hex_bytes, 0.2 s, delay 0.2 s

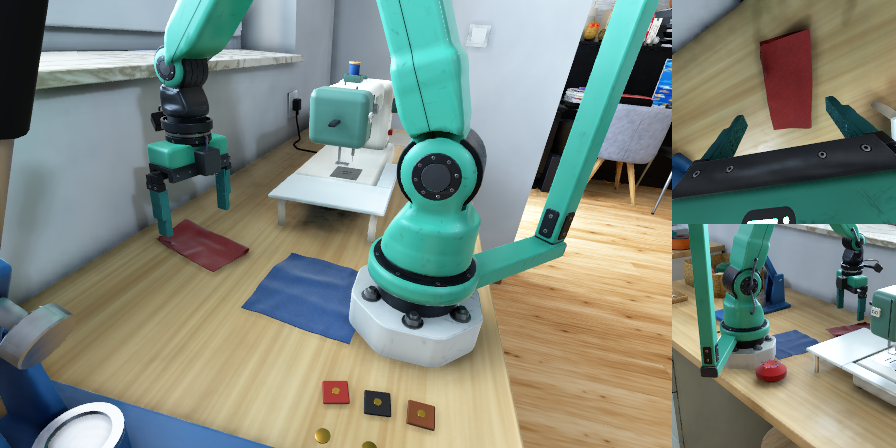R -206 269 546, 0 100 0, 47 0 88, 110. Camera 1098, 3 44 90, 100 -7 0

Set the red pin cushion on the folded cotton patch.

6E28CA78F7F1784874000
